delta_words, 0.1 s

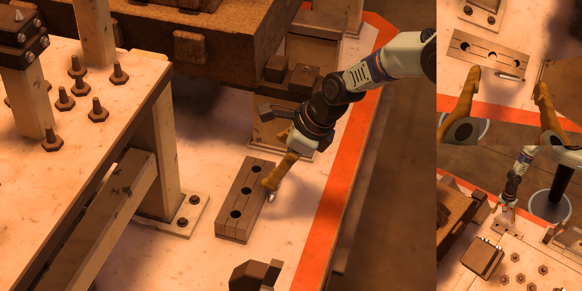R 86 839 869, -41 89 21, 30 -9 95, 100. Camera 934, -2 68 74, 100 3 0

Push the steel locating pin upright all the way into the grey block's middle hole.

R right 10 down 17 away 8 tipnear 4 ccw 3 tipleft 1 open 1
